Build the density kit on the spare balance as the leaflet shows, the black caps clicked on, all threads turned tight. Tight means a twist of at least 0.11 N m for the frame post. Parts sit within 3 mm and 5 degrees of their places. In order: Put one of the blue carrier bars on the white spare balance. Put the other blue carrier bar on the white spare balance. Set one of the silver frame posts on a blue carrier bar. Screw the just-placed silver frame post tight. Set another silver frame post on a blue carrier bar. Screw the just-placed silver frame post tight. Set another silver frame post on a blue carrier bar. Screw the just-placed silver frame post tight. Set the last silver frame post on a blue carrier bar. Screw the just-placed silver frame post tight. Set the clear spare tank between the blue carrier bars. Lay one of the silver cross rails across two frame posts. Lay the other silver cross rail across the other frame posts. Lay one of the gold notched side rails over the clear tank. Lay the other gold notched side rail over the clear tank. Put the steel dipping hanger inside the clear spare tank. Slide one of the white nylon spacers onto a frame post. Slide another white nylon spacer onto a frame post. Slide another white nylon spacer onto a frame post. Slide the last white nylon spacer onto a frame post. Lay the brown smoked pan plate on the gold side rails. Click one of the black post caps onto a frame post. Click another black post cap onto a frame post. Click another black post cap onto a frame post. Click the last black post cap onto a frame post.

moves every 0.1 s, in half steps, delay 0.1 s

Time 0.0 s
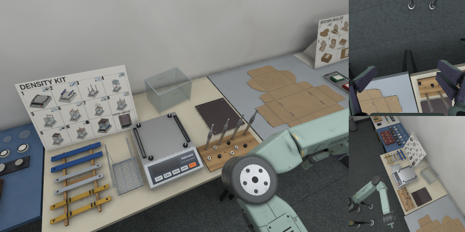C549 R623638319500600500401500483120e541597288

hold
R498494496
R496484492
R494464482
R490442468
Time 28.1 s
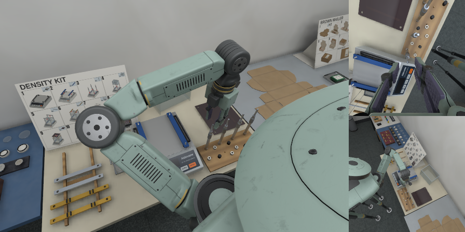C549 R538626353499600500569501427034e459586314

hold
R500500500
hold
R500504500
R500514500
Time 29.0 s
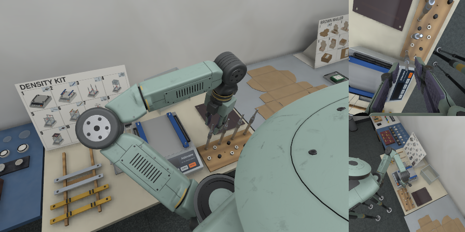C549 R538635353500600500569500428034e457589315

R500564500
R500550500
R499532502
R500522500
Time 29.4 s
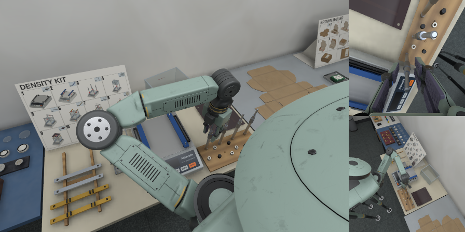C549 R538648353500600500569500428034e455594316

R500514500
hold
hold
R500500500500500500466
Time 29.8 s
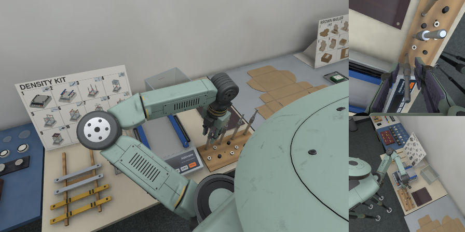C549 R538650353500600500569500428034e455595316

hold
hold
hold
hold
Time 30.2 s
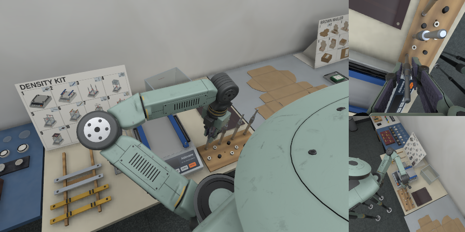C549 R538650353500600500569500428014e455595316

hold
hold
hold
hold
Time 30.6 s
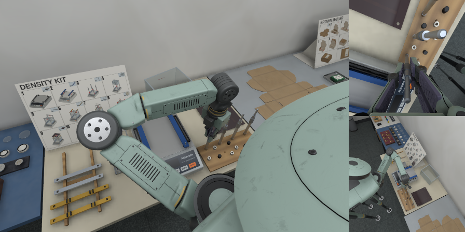C549 R538650353500600500569500428013e455595316

hold
R500486500
R498472499
R494460501500492500500
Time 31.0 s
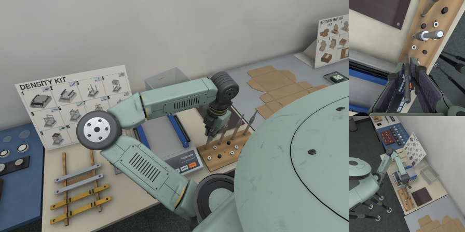C549 R538648353500600500569500428013e455594316

R486452504500482500500e500488487
R470454509500458500500e490506484
R449460515499432502500e485496465
R435464519497414500500e485480446
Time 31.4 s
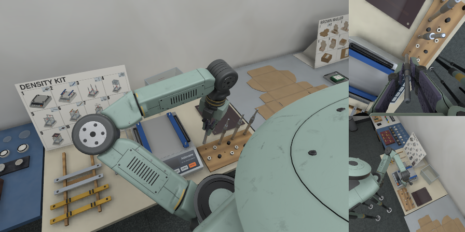C549 R531637355500600500588500453013e453592310

R429462520500404500500e485488449
R427468520502404501500e489486447
R423472522499400502500e492486450
R423474522499400502500e494488457
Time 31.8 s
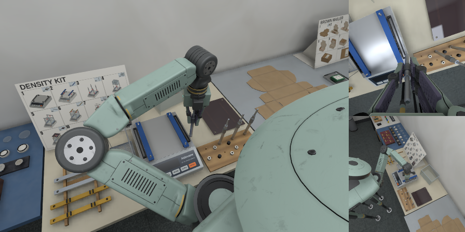C549 R517631359501600500599499516013e451590301

R424480523499402502500e496486461
R421484523499400502500e494496469
R420488522502400501500e498492467
R418494524502400501500e495502475
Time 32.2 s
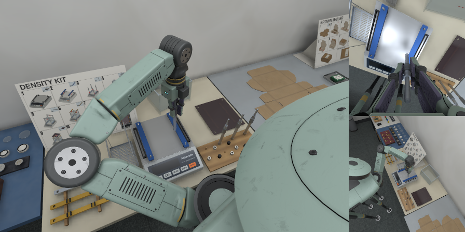C549 R500626363501600500561500579013e450588293

R418496524499400502500e497500482
R417500525499400502500e501492483
R418500524500402503500e499500489
R417500522502400501500e500498490
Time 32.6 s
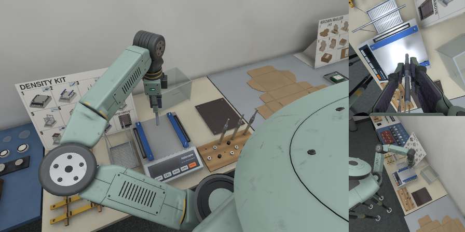C549 R481626369500600499489501599013e449587288

R420500522502404501500e508484491
R429502520500416503500
R444508518502430501500
R464514512500456500500
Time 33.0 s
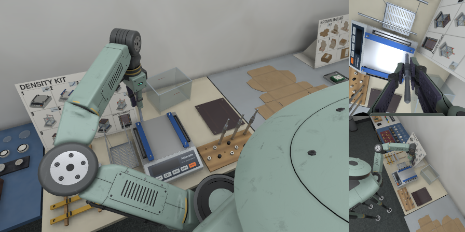C549 R464627374500600500425500566013e451584286

R482516506500478500500
R496512502
R500504500
hold
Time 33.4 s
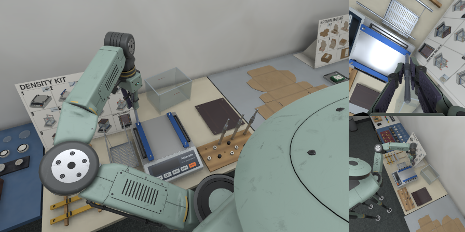C549 R461629374500600500419500559013e451585286

hold
R500502500
R500504500
R500506500
R501508498
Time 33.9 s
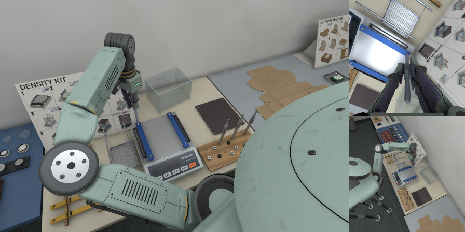C549 R461630374500600500419500559013e451585286

R501508498
R500508500
R500508500
R500508500
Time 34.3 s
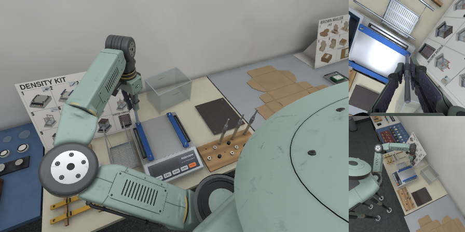C549 R461632374500600500419500559013e450586286

R500508500
R500506500
hold
hold
R500500500
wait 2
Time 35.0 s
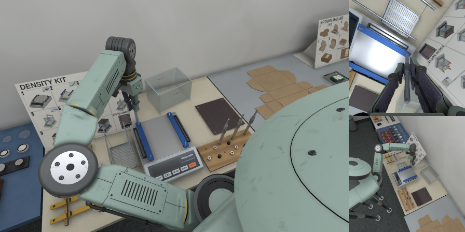C549 R461632374500600500419500559013e450586286

hold
R499502502500548500500
R499504502500596500500
R500506500500610500500
R500506500500614500500
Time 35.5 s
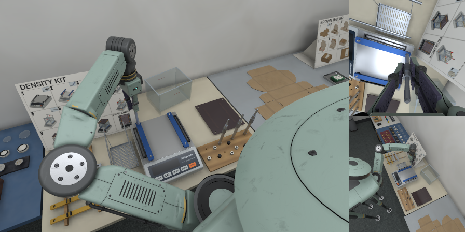C549 R461632374500600500453500588013e447591287

R500506500500616500500
R500506500500616500500e483544514
R500506500498616499500
R500506500498614499500e496512505
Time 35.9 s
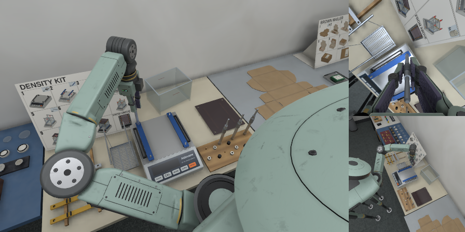C549 R461632374499600500527500596013e445597289

R500506500498614499500e500502500
R500506500500612500500e503494497
R500506500498616499500
R500506500498616499500e500500500
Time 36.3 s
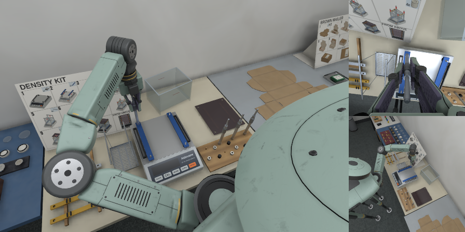C549 R461632374499600500590500543013e445598290

R500506500498616499500
R501506498500616500500e498502499
R501506498500614500500e500500497
R500506500498614499500e501496498
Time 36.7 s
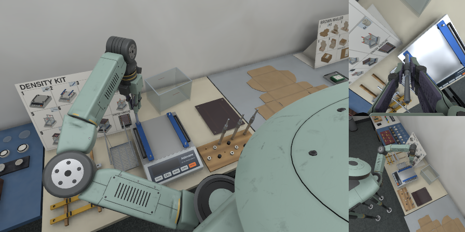C549 R461632374500600500586501450013e444599290

R500506500498616499500e500500500
R498506499500616500500e499504502
R498506499499616502500e500502500
R498506499499616502500
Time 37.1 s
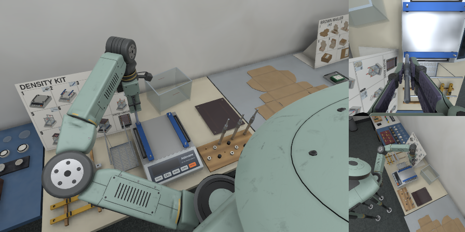C549 R461633374500600500529500404013e444599290

R498506499500616500500e500500500
R498506499498616499500e500498500
R498506499499612502500e501494498
R498506499499614502500e499502502
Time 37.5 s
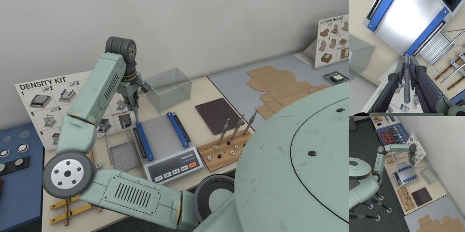C549 R462633374500600500437500422013e444599290

R498506499499616502500
R497506500499600502510e496516507
R499506502500518500509
R500506500500432500500e509470489
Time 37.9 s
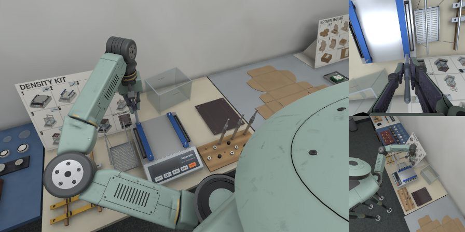C549 R461633374500600500401500483016e444601291

R500500500500390500500
R500498500500382500500
R500500500500384500500
R498500499500384500500e511474493
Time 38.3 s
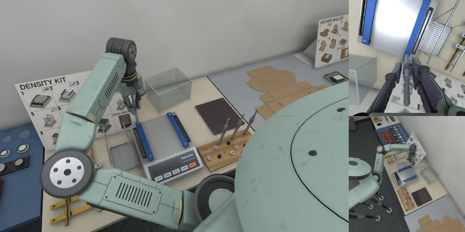C549 R461633374500600500435500424023e446595288

R500498500500384500500e507486495
R500500500500384500500e501496498
R500500500500380500500e501496498
R500500500500384500500e497504500
